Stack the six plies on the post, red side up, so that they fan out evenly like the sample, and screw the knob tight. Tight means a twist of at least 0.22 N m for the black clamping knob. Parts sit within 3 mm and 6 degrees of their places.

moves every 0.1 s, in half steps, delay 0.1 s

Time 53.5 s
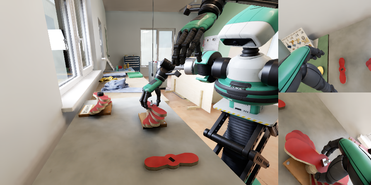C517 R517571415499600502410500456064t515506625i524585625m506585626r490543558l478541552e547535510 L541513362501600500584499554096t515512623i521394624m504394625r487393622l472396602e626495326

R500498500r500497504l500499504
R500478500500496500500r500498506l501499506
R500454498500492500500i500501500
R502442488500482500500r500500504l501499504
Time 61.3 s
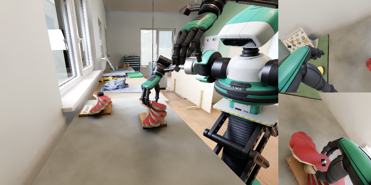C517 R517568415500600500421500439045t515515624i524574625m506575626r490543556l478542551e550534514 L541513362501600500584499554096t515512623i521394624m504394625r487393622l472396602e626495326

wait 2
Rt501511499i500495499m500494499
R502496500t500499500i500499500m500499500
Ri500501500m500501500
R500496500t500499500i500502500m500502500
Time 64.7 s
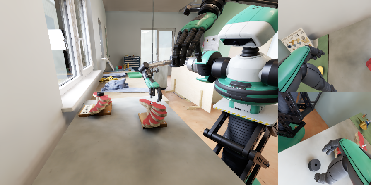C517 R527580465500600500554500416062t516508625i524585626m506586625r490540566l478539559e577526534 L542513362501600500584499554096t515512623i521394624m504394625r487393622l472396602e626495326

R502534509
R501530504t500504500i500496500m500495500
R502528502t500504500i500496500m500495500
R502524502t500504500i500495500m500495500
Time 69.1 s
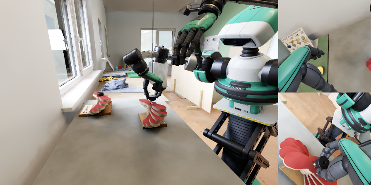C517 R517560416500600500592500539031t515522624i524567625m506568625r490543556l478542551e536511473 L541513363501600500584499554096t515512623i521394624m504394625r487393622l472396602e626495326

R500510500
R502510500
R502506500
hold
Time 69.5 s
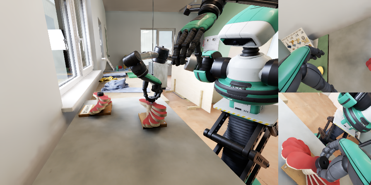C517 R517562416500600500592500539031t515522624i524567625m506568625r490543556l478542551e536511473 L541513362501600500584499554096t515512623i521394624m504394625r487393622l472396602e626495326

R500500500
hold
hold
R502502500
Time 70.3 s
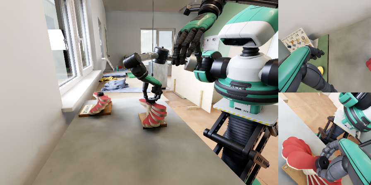C517 R517563416500600500592500539031t516522624i524567625m506568625r490543556l478542551e536512474 L541513362501600500584499554096t515512623i521394624m504394625r487393622l472396602e626494326

R504502499500582500500e505506554
R502502498500604500500
R503502496500612500500e519506586 Le500500500
R501500496500612500500
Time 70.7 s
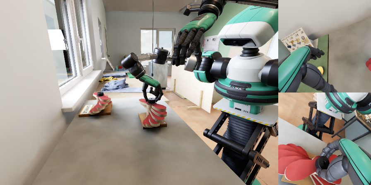C517 R518564416499600501598501480031t516522624i524567625m506568625r490543556l478542551e538514488 L541513363501600500584499554096t515512623i521394624m504394625r487393622l472396602e626495326

R501502496498612500500e536512595
R501502496498610500500
R498500498500610500500
R498500498500608500500e544520572
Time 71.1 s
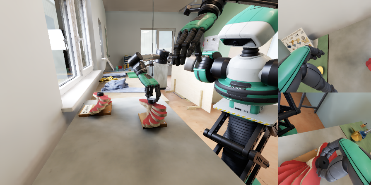C517 R518563415500600501551501414031t516522624i524566625m506568625r490543556l478542551e546517507 L542513363501600500584499554096t515512623i521394624m504394625r487393622l472396602e626495326

R498502498500606502500
R498502498500602502500
R498502500500598500500
R498502500500596500500
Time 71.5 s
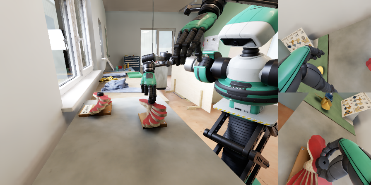C517 R517563415500600501476500403031t515522624i524566625m506568625r490543556l478542551e553521517 L542513363501600500584499554096t515512623i521394624m504394625r487393622l472396602e626495326

R498502500500598500500
R498502502502602500500
R498502502502608500500
R498502502504610501500
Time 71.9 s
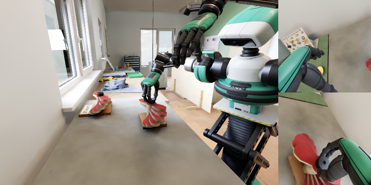C517 R517563415500600499417500444031t515522624i524566625m506568625r490543556l478542551e550516512 L542513362501600500584499554096t515512623i521394624m504394625r487393622l472396602e626495326

R497500504504612501500
R499500504504612499500
R499500504504612499500e469450394
R501500506504610501500
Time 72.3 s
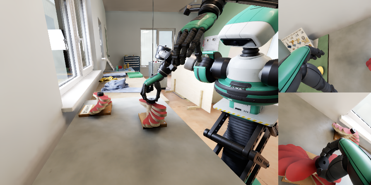C517 R516563415501600499406501533031t515522624i524567625m506568625r490543556l478542551e542505492 L541513362501600500584499554096t515512623i521394624m504394625r487393622l472396602e626495326

R501500506504610501500e482476407
R501500504502594500500e493478427
R502500502502550500500
R502500502500514500500
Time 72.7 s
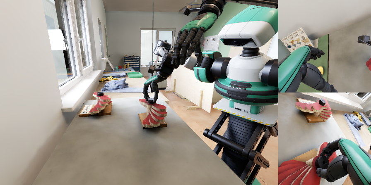C517 R517563415500600500443500582031t516522624i524567625m506568625r490543556l478542551e540501477 L541513362501600500584499554096t515512623i521394624m504394625r487393622l472396602e626495326

R502500502500502500500
hold
R502500502
R502500502500500500500t500511498i499495499m500495499
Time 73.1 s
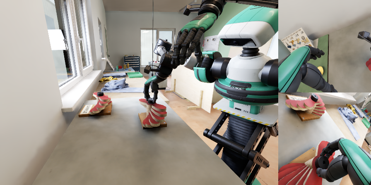C517 R517563415500600500445500583031t516522624i524567625m506568625r490543556l478542551e540501477 L541513362501600500584499554096t515512623i521394624m504394625r487393622l472396602e626495326

R502500502500504500500t500502500i500499500m500499500
R502500500500506500500t500499500i500501500m500501500
Rt500499500i500502500m500501500
R502500500498484500500t500498500i500502500m500502500
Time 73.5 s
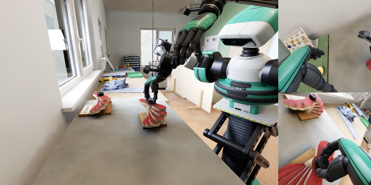C517 R517563416500600500448500585034t516520625i524568625m507569625r490543556l478542551e540501476 L541513362501600500584499554096t515512623i521394624m504394625r487393622l472396602e626495326

R500500500498440500500t500498500i500502500m500503500e508498540
R500500500498404500500t500495500i500508500m500507500r500499502l500499502
R500498498498390500500t499497500r500499504l500499503
R502498498498388500500t499499500r500497505l501498506e524532601
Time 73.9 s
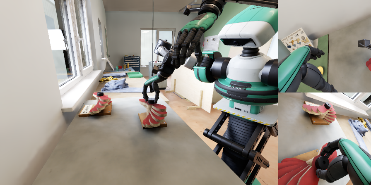C517 R517564415501600500409501541044t516516625i524575625m507576625r490542558l478541552e542503490 L542513362501600500584499554096t515512623i521394624m504394625r487393622l472396602e626495326

R502498498498388500500r500499506l500499504
R502500498498388500500l500500503
R500498498498388502500r500501504l500500502e539562590
R502498498496390501500i499500500r500500502
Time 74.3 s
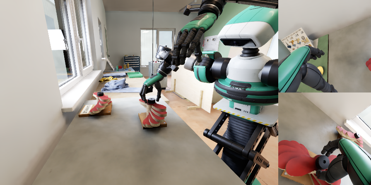C517 R517564415501600502408501460046t515516625i524577625m507577625r490541564l478540557e549514510 L541513362501600500584499554096t515512623i521394624m504394625r487393622l472396602e626495326

R502496498496392499500r500500502
R500498500496396499500l500500501
R498498500496400501500
R500498500496404499500
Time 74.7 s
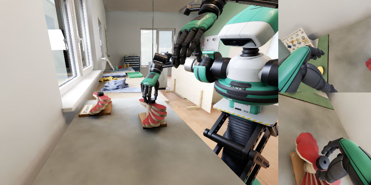C517 R517564415500600501454501411046t515516625i523577625m507577625r490541565l478540558e553521517 L542513362501600500584499554096t515512623i521394624m504394625r487393622l472396602e626495326

R500496500496400499500r500499501
R500496500496396499500l501499501
R500498500498392500500
R500498500498390498500e454480425
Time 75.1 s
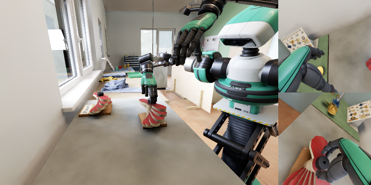C517 R518564415499600501527501404046t515516625i523577625m507577625r490540566l478539559e547519509 L542513363501600500584500554096t515512623i521394624m504394625r487393622l472396602e626495326

R502498500498390498500
R502498500498388500500e459480410
R500500500500388500500
R500498502500388498500e473488405
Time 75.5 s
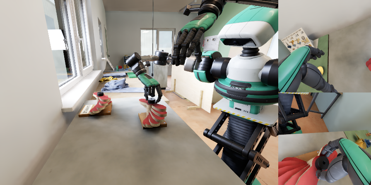C517 R518564416499600499589501455046t515516625i523577625m507577625r490540567l479539560e538516490 L541513362501600500584500554096t515512623i521394624m504394625r487393622l472396602e626495326

R500500502500388498500e480486408
R500498502500390500500
R500498500502422500500
R500498500502466500500e497492473
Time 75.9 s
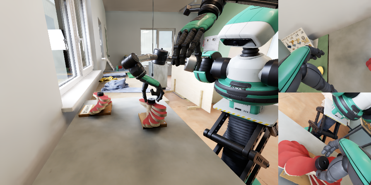C517 R518564416500600499593500536046t515516625i523577625m507577625r490540567l479539560e536514475 L541513362501600500584499554096t515512623i521394624m504394625r487393622l472396602e626495326

hold
hold
Rt500502500i500499500m500499500
Rt500506500i500495500m500495500
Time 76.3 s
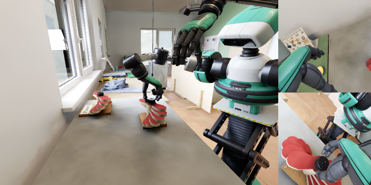C517 R518563416500600499592500539045t515517625i523577625m507577625r490540567l479539560e536513474 L541513362501600500584499554096t515512623i521394624m504394625r487393622l472396602e626495326

hold
Rt500505500i500495500m500495500
Rt500500499i500495500m500495500
Ri500495500m500495500
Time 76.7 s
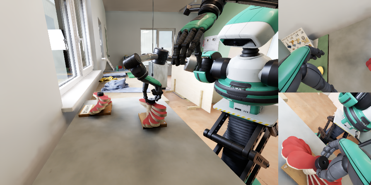C517 R517564416500600500592500539036t515520625i523571625m507571625r490540567l479539560e536513474 L541513362501600500584499554096t515512623i521394624m504394625r487393622l472396602e626495326

Ri500495500m500495500
Ri500495500m500500499
Rt500502500i500499500m500499499
Rt500509499i500497499m500496499r500501498l500500499
Rt501514498i499495498m499493498r500500497l500500497
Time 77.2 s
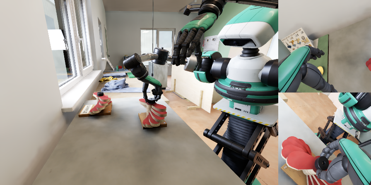C517 R518564416500600500592500539034t515519624i524567626m507568625r490540566l479539559e536513474 L541513362501600500584499554096t515512623i521394624m504394625r487393622l472396602e626495326

Rr500500497l501500497
Rt501513498i499494499m500493498r500500497
R502500498500532500500i500493499m500493498r500500497l501501497
R502500498500578500500t501513498r500500497
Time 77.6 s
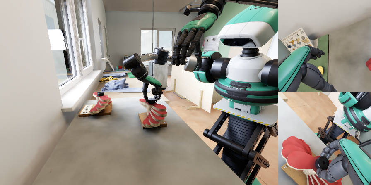C517 R518564416500600500595500531032t515521624i524567626m506568625r490540562l479539556e536514476 L541513362501600500584499554096t515512623i521394624m504394625r487393622l472396602e626495326

R502500498500602500500t501514497i499493498m500492498r500500497e510506569
R500500498500608500500t501515497r500500497l500500498
R500500498500610500500t502517496i498492497m500492497l500500498e526506591
R500500498500612500500t502518496m499491497r500501497l500500498
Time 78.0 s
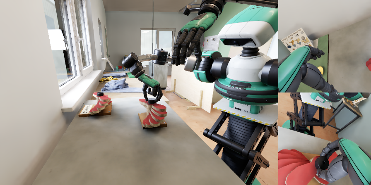C517 R518564415500600500589500454031t515520624i524566625m507567625r491540559l479540553e539515492 L541513363501600500584499554096t515512623i521394624m504394625r487393622l472396602e626494326

R500500498500610500500i499492498l500501498
R500500500500610502500
R498500500500608502500e547516577 Le500500502
R500500500500606502500r499501499l500501499
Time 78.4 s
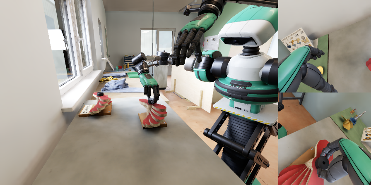C517 R517564415500600501527501404031t515521624i524566625m506567625r491541557l479541551e548518510 L541513362501600500584499554096t515512623i521394624m504394625r487393622l472396602e626494326

R500500500500604500500
R500500500500600500500
R500502500500596502500r500502499
R500502500502596502500
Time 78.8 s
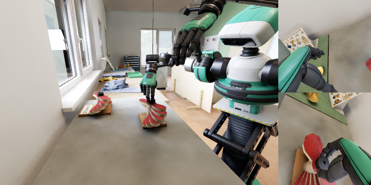C517 R517564415501600500446500416031t514521624i524566625m506567625r490542556l478542550e553522517 L541513362501600500584499554096t515512623i521394624m504394625r487393622l472396602e626494326

R500502500504600501500
R500502502504606501500
R500502502504610503500e462448435
R500502502504610503500
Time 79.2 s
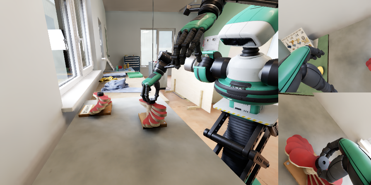C517 R517564415501600499405500469031t514521624i524566625m506568625r490543556l478542550e548515509 L541513362501600500584499554096t515512623i521394624m504394625r487393622l472396602e626494326

R502500502504610501500e462440398
R502502502504610499500e470440390
R502500502504612499500
R502500502504612501500t504517497e482470400
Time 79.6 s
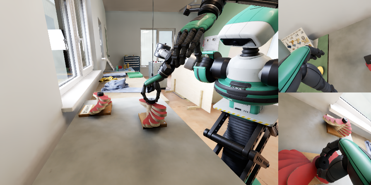C517 R516564415501600498413501548031t514521624i524566625m506567625r490543556l478542550e542504488 L541513362501600500584499554096t515512623i521394624m504394625r487393622l472396602e626494326

R502500502504600501500e491474414
R502500500504560499500
R502500500
hold
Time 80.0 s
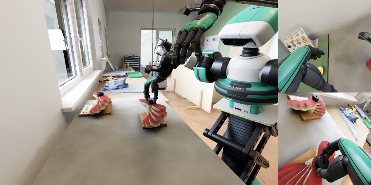C517 R517564416500600500444500583031t516521624i524567625m506567625r490543556l478542550e540501477 L541513362501600500584499554096t515512623i521394624m504394625r487393622l472396602e626494326

R502500500502500500500
hold
hold
R500500500500504500500t501512498i499494499m500493498
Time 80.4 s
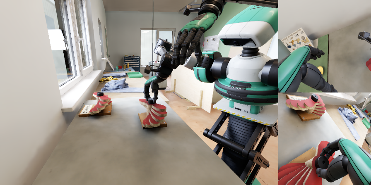C517 R517564416500600500444500583031t516521624i524567625m506567625r490543556l478542550e540501477 L541513362501600500584499554096t515512623i521394624m504394625r487393622l472396602e626494326

R500500500500508500500t500503499i500498499m500498499
Rt500499500i500501500m500501500
R500500498500494500500t500499500i500501500m500501500
R500500498498456500500t501498500i500502500m500502500
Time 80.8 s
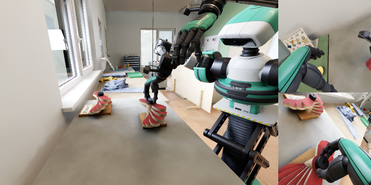C517 R517564416500600500445500584034t516519624i524568625m506569625r490543556l478542550e540501476 L541513362501600500584499554096t515512623i521394624m504394625r487393622l472396602e626494326

R500500500498414500500t500498500i500502500m500502500e511504566
R502500500498392500500t500494500i500508500m500508500r500499502l500499501
R502498498500388500500t499497500r500498504l500498505
R502500498500390500500t499499500m500505500r500497505l500499504e526542601
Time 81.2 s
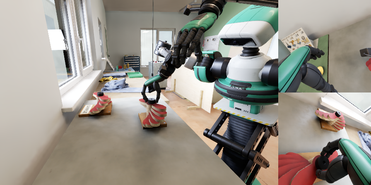C517 R517564415500600501401500516046t516515624i524576626m506577626r490542558l478540553e543504493 L542513363501600500584499554096t515512623i521394624m504394625r487393622l472396602e626494326

R500500498498390500500i499502500r500499506l501499506
R502498498496388499500
R502498500496388499500t500501500r500500504l501499504
R502500500498394500500l500500502
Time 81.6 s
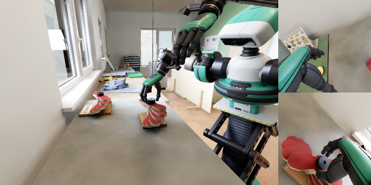C517 R517564415500600501415501447046t515516624i523577626m506577626r490541564l479539558e550517513 L541513362501600500584499554096t515512623i521394624m504394625r487393622l472396602e626494326

R500498500498398500500r500500502e526526534
R500498500496400499500l500500501
R500498500496404499500r500500501
R500500502496402497500
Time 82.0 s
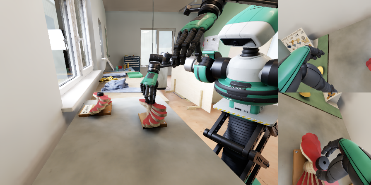C517 R517564415499600501474501403045t515517624i523577626m506577626r490541565l479539559e553521516 L541513362501600500584499554096t515512623i521394624m504394625r487393622l472396602e626494326

R500498502498398498500
R502498500498394498500
R502498500498392498500
R500498500498390498500
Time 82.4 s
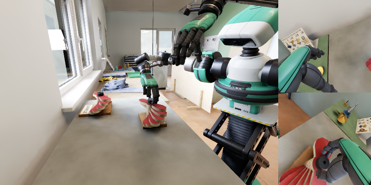C517 R518564416499600500558501419045t515517624i523577626m506577626r490540566l479539560e546518506 L541513362501600500584500554096t515512623i521394624m504394625r487393622l472396602e626494326

R502500500498388498500
R502500500500388498500e461486402
R502498502502388498500
R500498502502390498500e480480408
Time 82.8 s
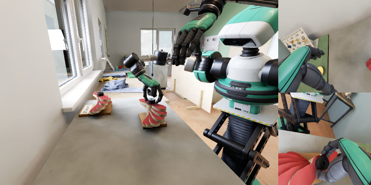C517 R518564416499600499598501479045t515517624i523577626m506577626r490540566l479539560e537516487 L541513362501600500584500554096t515512623i521394624m504394625r487393622l472396602e626494326

R500500502502390498500
R500498500502410498500e493488435
R500498500502452498500
hold
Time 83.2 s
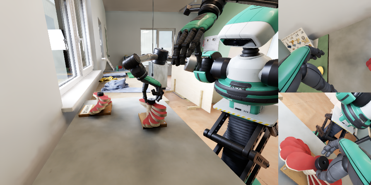C517 R518564416501600499592500539045t515517624i523577626m506577626r490540566l479539560e536513474 L541513362501600500584499554096t515512623i521394624m504394625r487393622l472396602e626494326

hold
hold
Rt500505500i500495500m500494500
hold
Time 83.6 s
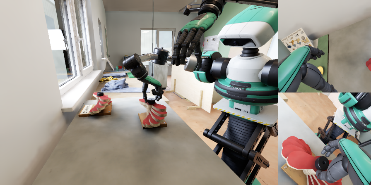C517 R518564416501600500592500539044t515517624i523576626m506576626r490540566l479539560e536513474 L541513362501600500584499554096t515512623i521394624m504394625r487393622l472396602e626494326

Rt500505500i500494500m500494500
Rt500499500i500494500m500494500
Rt500499500i500494500m500494500
Ri500494500m500494500
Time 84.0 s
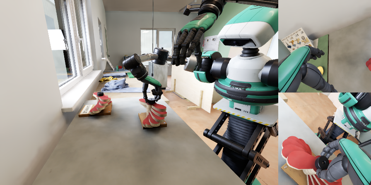C517 R518564416501600500592500539035t515519625i523568626m506569626r490540566l479539560e536513474 L541513362501600500584499554096t515512623i521394624m504394625r487393622l472396602e626494326

Rt500502499i500499499m500498499
Rt500509499i500497499m500497498r500500499l500500499
Rt501516497i499494498m500494497r500500497l500500497
Rt501519496i499491498m500491497l501500497
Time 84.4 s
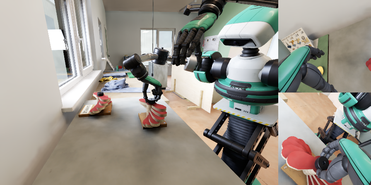C517 R518564416501600500592500539032t515520624i524567625m506568625r490540565l478539558e536513474 L541513362501600500584499554096t515512623i521394624m504394625r487393622l472396602e626494326

R502498500500520502500m500491497r500500497
R502500498500564502500i499491498m500490497r500500497l501501498
R502500498500596500500l501500498e509508565
R502500498500608500500r500500497l500500498
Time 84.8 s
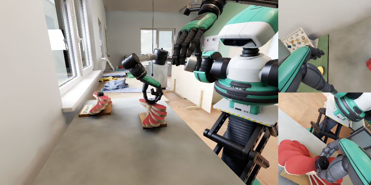C517 R518564416500600500599500489031t515521624i524566625m506567625r490540561l479540555e536514481 L541513363501600500584499554096t515512623i521394624m504394625r487393622l472396602e626494326

R502500498500610500500r500500497l500500498e522506590
R500500498500610500500
R500500498500610500500t502518496r500501497l500501498e540512592
R500500500500610500500
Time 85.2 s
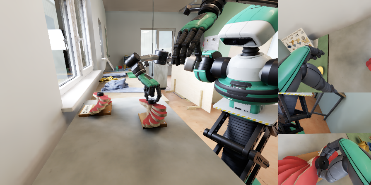C517 R518564415500600501560501420031t514521624i524566625m506567625r491541558l479540553e543516500 L542513362501600500584499554096t515512623i521394624m504394625r487393622l472396602e626494326

R500500500500610502500
R500502500500608502500t503518496r499501499l500501499e546518567
R500502500500604502500
R500502500500598502500
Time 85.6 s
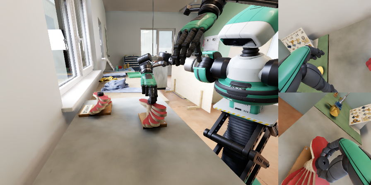C517 R517564415500600501494501400031t514521624i524566625m506567625r490542556l478541552e551520515 L542513362501600500584499554096t515512623i521394624m504394625r487393622l472396602e626494326

R500502500500596502500r500502499l500501499
R500502500502598500500
R500502502504600501500
R500502502504604501500
